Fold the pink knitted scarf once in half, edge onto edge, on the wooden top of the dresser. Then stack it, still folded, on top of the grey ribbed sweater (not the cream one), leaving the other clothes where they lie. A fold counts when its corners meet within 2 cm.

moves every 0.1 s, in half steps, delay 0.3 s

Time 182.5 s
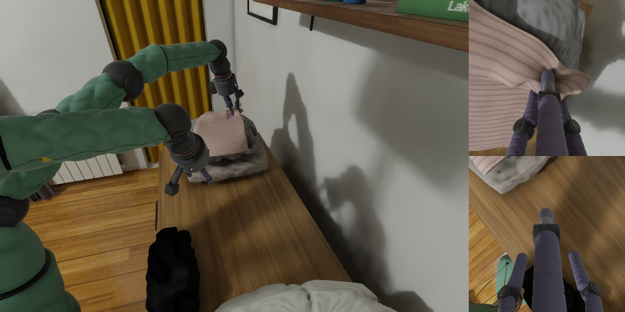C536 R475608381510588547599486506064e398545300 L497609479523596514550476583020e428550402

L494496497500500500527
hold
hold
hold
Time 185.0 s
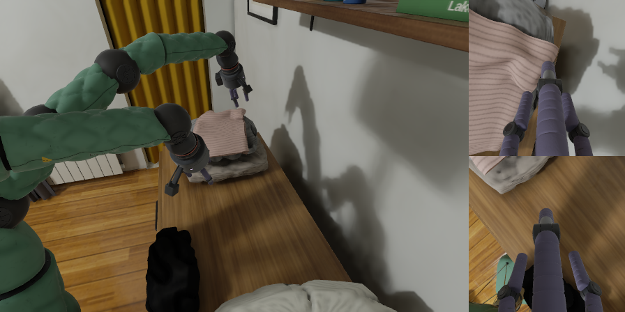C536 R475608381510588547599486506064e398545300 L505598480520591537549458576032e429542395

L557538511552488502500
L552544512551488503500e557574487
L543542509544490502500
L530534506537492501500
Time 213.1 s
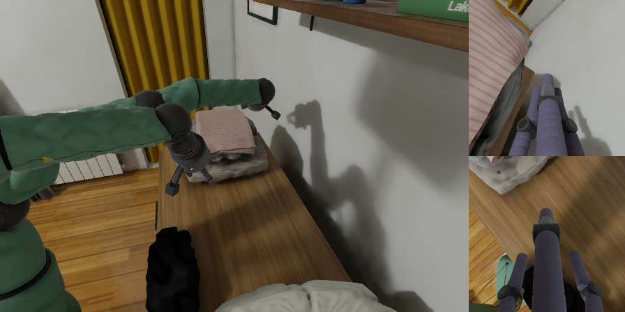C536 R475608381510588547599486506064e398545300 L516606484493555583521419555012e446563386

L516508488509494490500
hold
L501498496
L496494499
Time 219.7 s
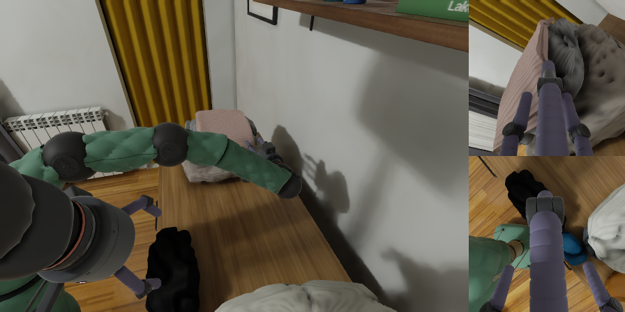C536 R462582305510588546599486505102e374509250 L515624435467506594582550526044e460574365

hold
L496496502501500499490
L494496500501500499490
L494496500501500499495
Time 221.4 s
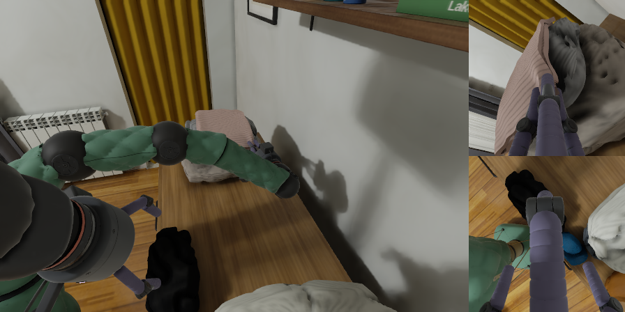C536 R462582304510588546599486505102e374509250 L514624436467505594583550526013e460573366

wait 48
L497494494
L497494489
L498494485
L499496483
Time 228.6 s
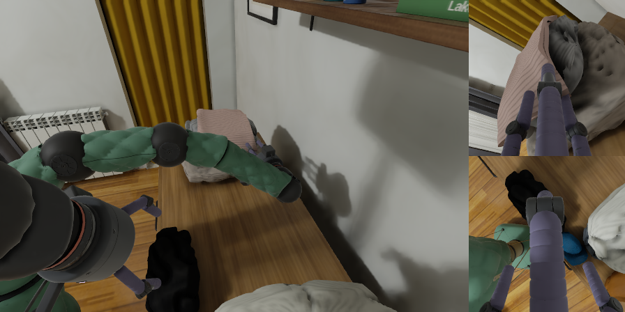C536 R462582305510588546599486505102e374509250 L514624432467505594582550526036e460573364

L510496463
L512496463500500500503
L511496464
L509496473
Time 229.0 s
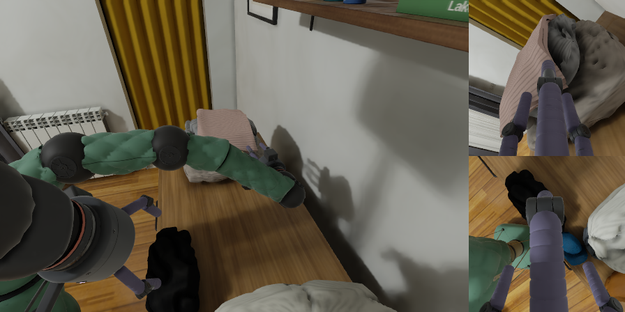C536 R462582305510588546599486505102e374509250 L516624427467505594582551526048e461574361

hold
hold
hold
hold
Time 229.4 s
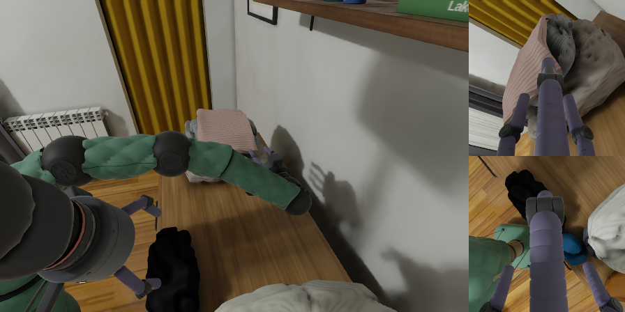C536 R462582305510588546599486505102e374509250 L518624420467505594582551526051e463575358

hold
L494474495493500499507
L491448492486502498519
L489414488474504496500
L482400490464504497526
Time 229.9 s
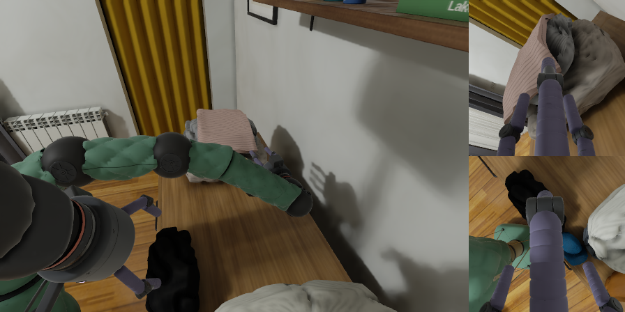C536 R462582305510588546599486505102e374509250 L519624420467505594582551526051e463576357

L472404507453508498500
L458426529446510500516
L449446548442514499500
L445456558439514499505
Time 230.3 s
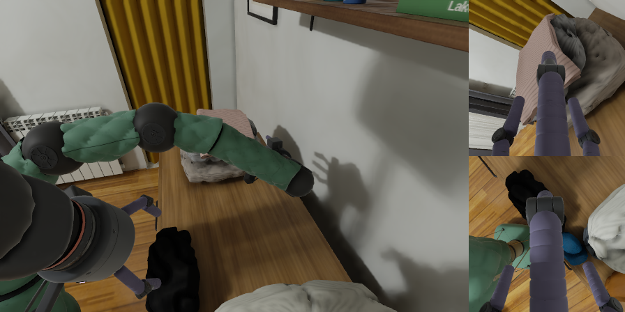C536 R462582304509588546599487505102e374509250 L517610418470521593583553515074e458559358

L446460559439514499500
L446462559439514499505
L446468559439516499500
L445474564439516499500
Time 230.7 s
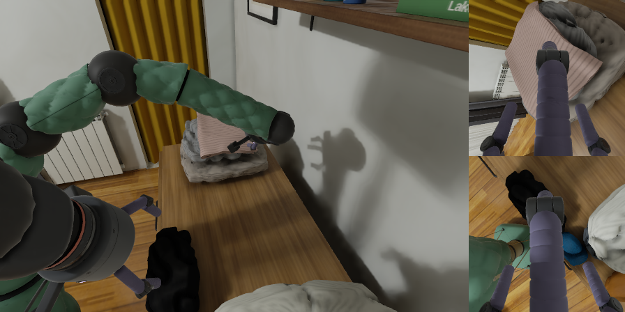C536 R462582305509588546599487505102e374509250 L508601427477553581583554488087e444536365

L445492566439520496500
L447510571442522493500
L448524572443522491500
L447530573444522490500
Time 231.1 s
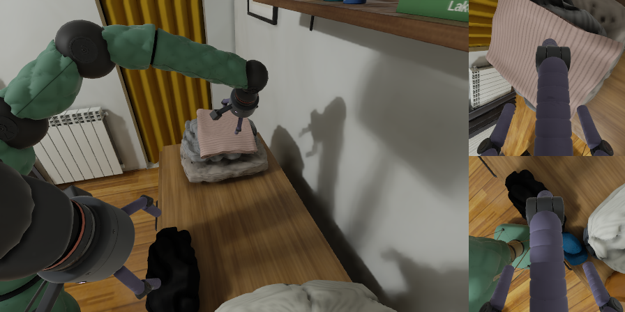C536 R462582304509588546599486505102e374509250 L499597438484580558581544461092e430525372

L447534573443524491500
L448538572444524490500
L456550560456520492500
L467560546470512494500
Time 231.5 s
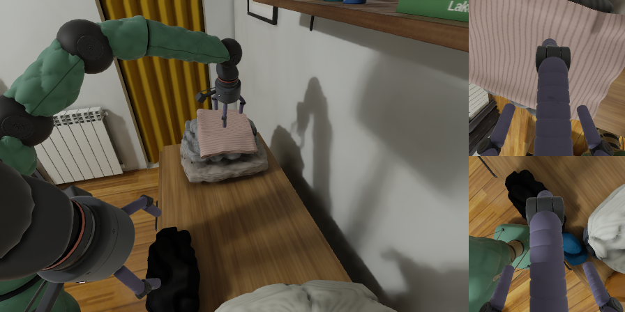C536 R462582305510588546599486505102e374509250 L490601452494596527576522438092e425525382

L479556527484506497500
L488544511
L493534502
L496528499
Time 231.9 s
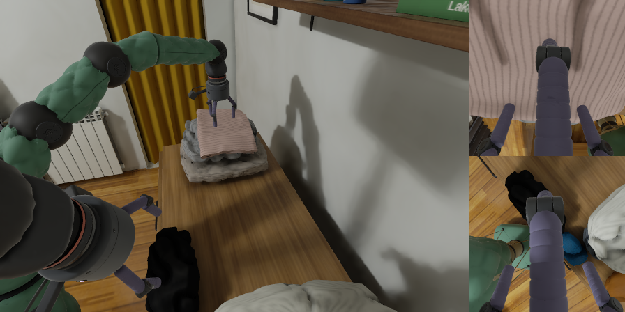C536 R462582305510588546599486505102e374509249 L483611463500600501569501427092e425538395

L496518499
hold
hold
hold
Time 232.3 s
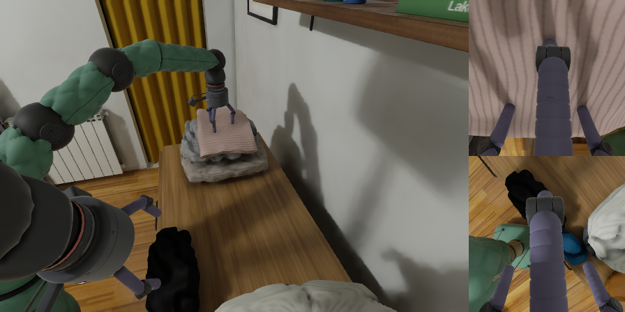C536 R462582304510588546599486505102e374509249 L482618464500600500568500427092e425542398

L489502498
L480502495
L471502493
L467502492
L467502492
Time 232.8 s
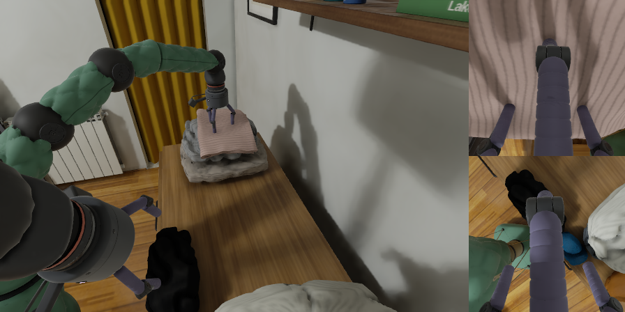C536 R462582305510588546599486505102e374509250 L482618464501600500568500427092e425542398

L467504492
L469504493
L471504493
L478502494
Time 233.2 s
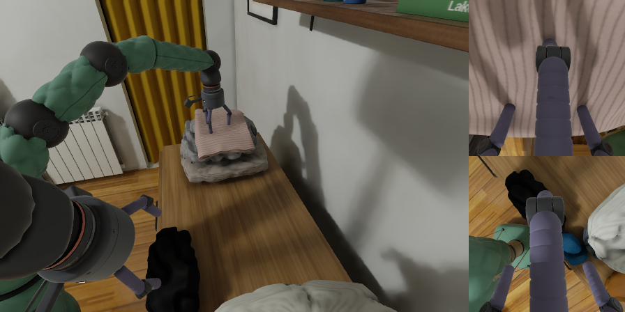C536 R462582305510588546599486505102e374509249 L478618463501600500568500427092e422537397

hold
hold
hold
hold
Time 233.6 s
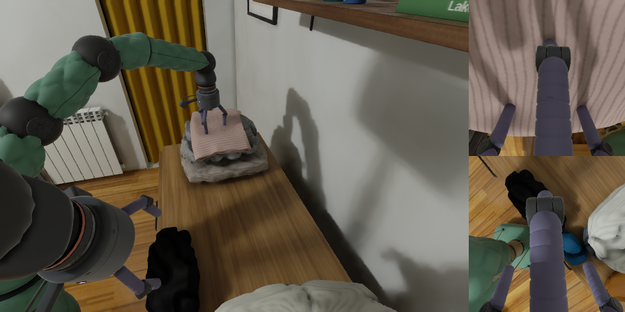C536 R462582304509588546599486505102e374509249 L474618462501600500568500427092e420534395

L486502495
L478502494
L474502493
L474504493
L480502495
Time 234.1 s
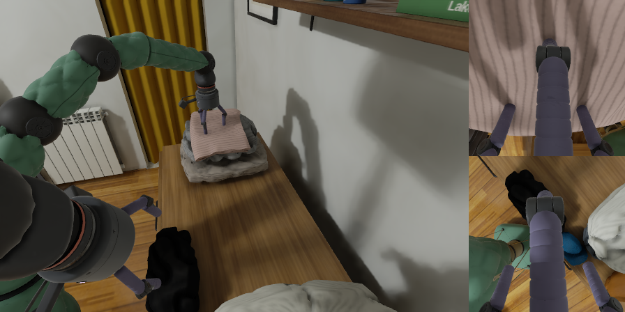C536 R462582305510588546599486505102e374509249 L474618462501600500568500427092e420534395

hold
hold
hold
hold
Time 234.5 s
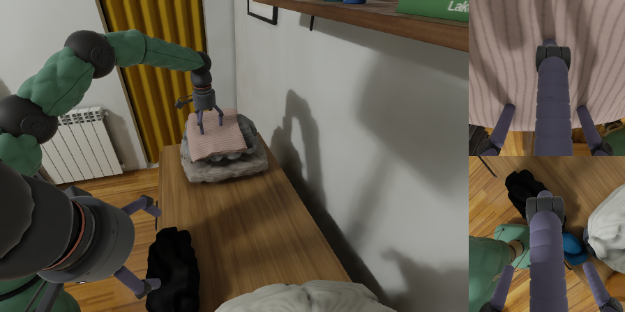C536 R462582304510588546599486505102e374509249 L470618461501600500568500427092e418532394

hold
L494484497
L496464496
L499444499
L504436501503496500492
L516442506506482497500
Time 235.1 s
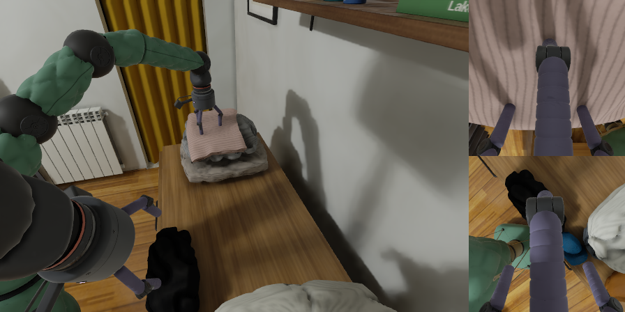C536 R462582305510588546599486505102e374509249 L470618461500600500568500427092e418532394

L527452511511468494482
L536462517515456489500
L543466521518448486481
L546468520519444485500
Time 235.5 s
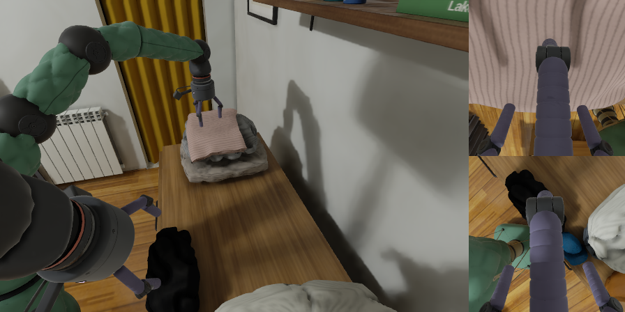C536 R462582304510588546599486505102e374509249 L471608461501600501571501429092e417529393

L548470522521444486488
L549472520521444486500
L548472522521444486488
L549472520521442486500
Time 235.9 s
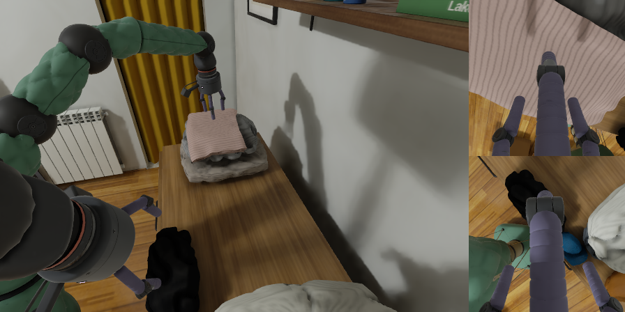C536 R462582305510588546599486505102e374509249 L479602465506599513589501454065e419528391

L548472522522444485490
L551478522522446482500
L551488522521448476492
L552498523524450471500
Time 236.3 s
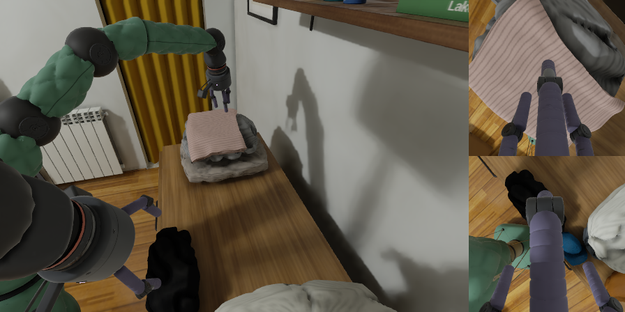C536 R462582305510588546599486505102e374509249 L488598469506596527599497488046e423530390

L552506523527454468494
L552510523528456466500
L554512524527456465494
L554512524527456465500
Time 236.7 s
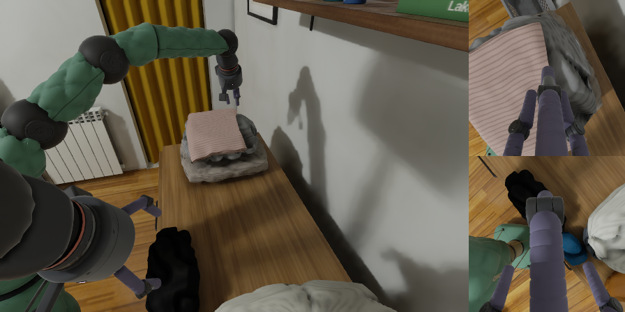C536 R462582305510588546599486505102e374509249 L498596473507590542596483520030e428534389

L555512523525456466493
L555512523527456468500
L555514523527456468500
L548526522527460470500
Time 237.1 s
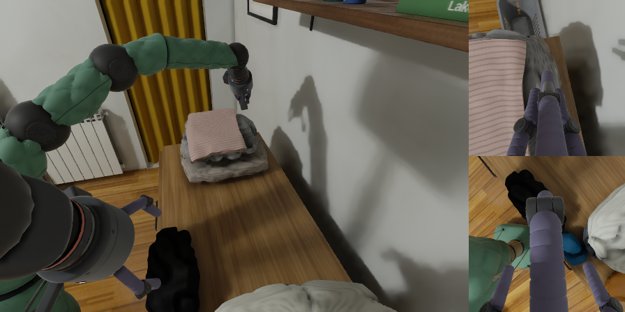C536 R462582304510588546599486505102e374509249 L508598477511580559581459541018e433539388

L539538519526466472500e551586500
L528554514524474476500
L520562510522482479503
L513560506519488485500
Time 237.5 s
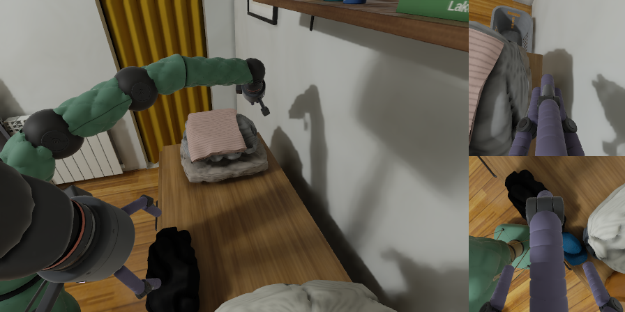C536 R462582305510588546599486505102e374509249 L519601482507568573558438552011e442552388

L507550507515492489500
L503530503510494492500
L499512501504498496495
L496498499
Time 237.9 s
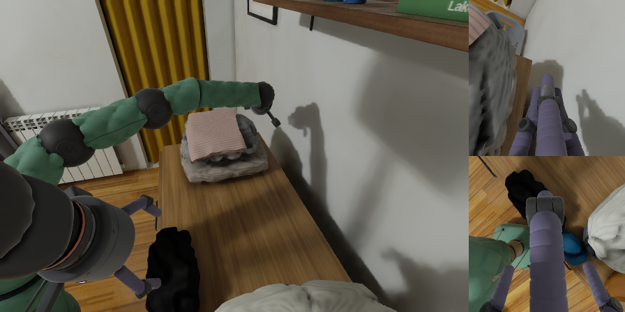C536 R462582305510588546599486505102e374509249 L524612484505557582542424550012e447564387

hold
hold
hold
hold
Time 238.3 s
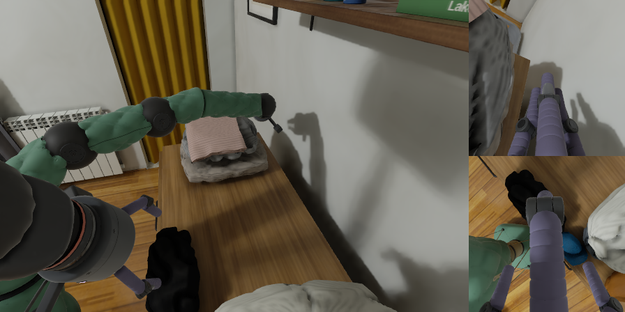C536 R462582305510588546599486505102e374509249 L525617485505553585538421548014e449568387

L495476487500500500506
L495454476500500500519
L494424459
L490410445500500500535
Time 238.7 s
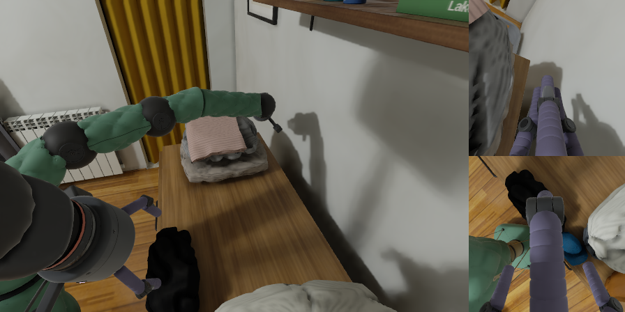C536 R462582305510588546599486505102e374509249 L525617485505553585539421548009e448568387

L483412423497502500500
L474430404492504500522
L466450388489506501500
L462462382489506501530
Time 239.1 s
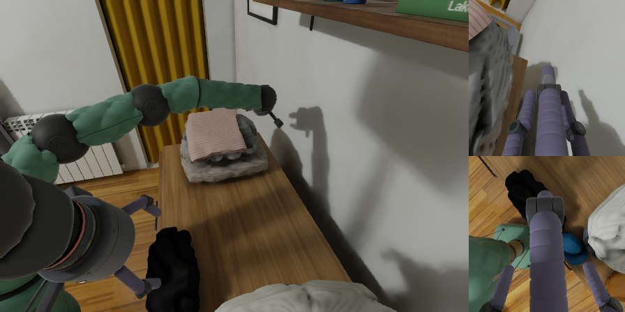C536 R462582305509588546599487505102e374509249 L524606479505553585539421547042e446557384

L459470379489506501500
L457472377486506501528
L457472377486506501500
L457474377486506501512
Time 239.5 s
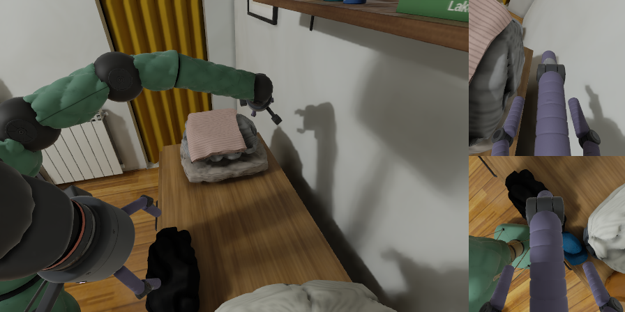C536 R462582304509588546599487505102e374509249 L519596460508557582540423549072e437537376

L454482378485508502500
L450488379480510504500
L446492381479512505500
L446494384479514505500
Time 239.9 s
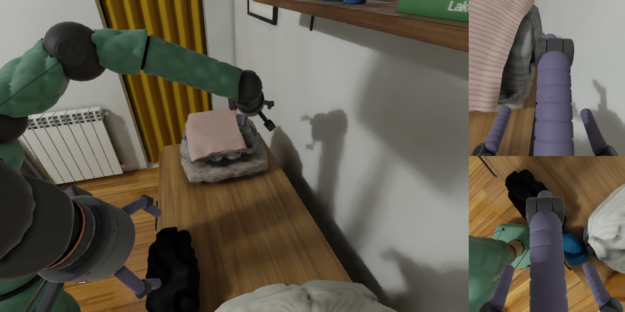C536 R462582305509588546599487506102e374509250 L512591438512563577543427553102e425524368

L448498388479514505500
L451498396479512505500
L460498416482508505500
L472496439487506505500
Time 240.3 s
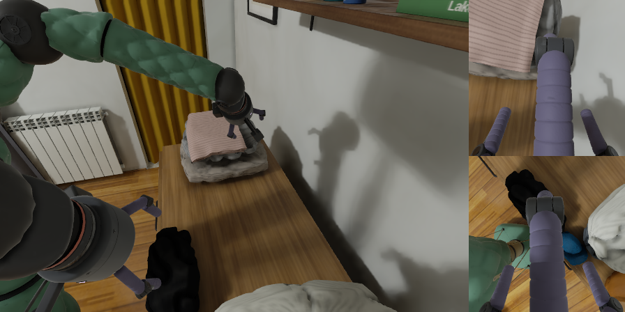C536 R462582305509588546599487506102e374509250 L503590417516571569549434557102e412515363

L483498465
hold
hold
hold
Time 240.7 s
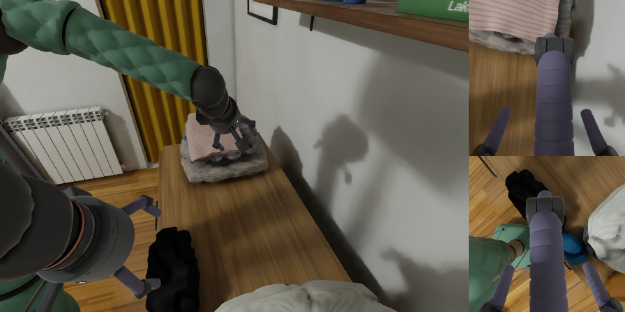C536 R462582304509588546599487505102e374509250 L496590401518578560554441560102e403510360

hold
hold
hold
hold
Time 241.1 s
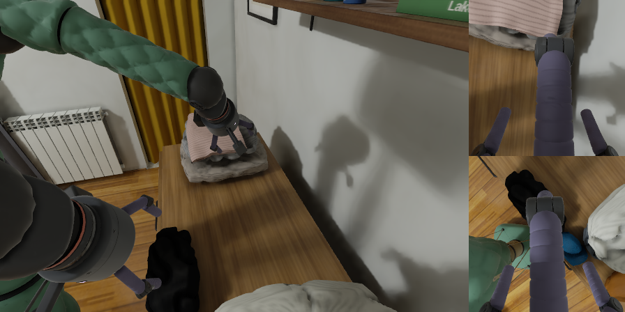C536 R462582305510588546599486505102e374509250 L495590399518579559555442561102e403510360

hold
hold
hold
hold
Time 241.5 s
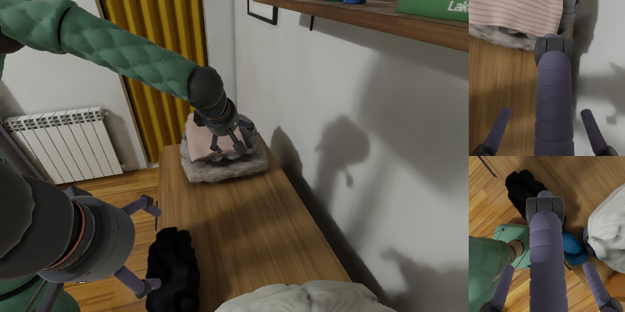C536 R462582305510588546599486505102e374509250 L495590399518579559555442561102e403510360

hold
hold
hold
hold
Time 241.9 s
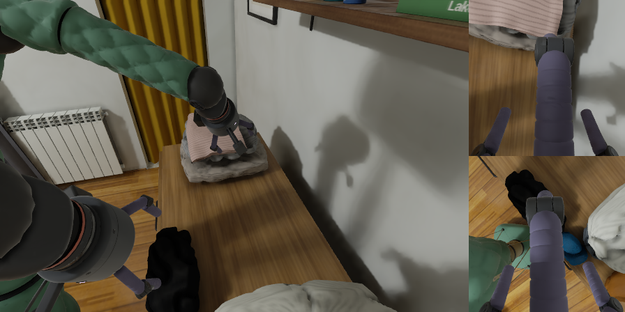C536 R462582305510588546599486505102e374509250 L495590399518579559555442561102e403510360

done
